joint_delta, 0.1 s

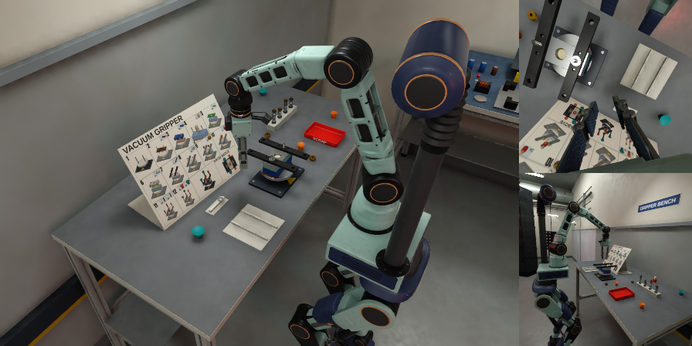R joints -26 18 -25 105 8 59 -42, 477 39 1009, 0 -1 -100, -64 77 0, 36. Torso joints 330. Base. Camera -143 887 1857, 41 -63 -65, -84 -55 0

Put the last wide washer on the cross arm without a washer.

R507534546462504497387500 B500500500
